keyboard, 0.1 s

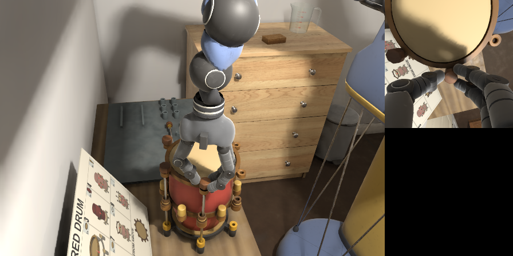R 40 507 515, 0 100 -1, 98 0 -19, 16, tips 0 -19 176, 15 18 177, -15 21 178. Base. Camera 782, 2 58 81, 100 -3 0

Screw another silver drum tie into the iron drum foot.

> w1 e10 x15
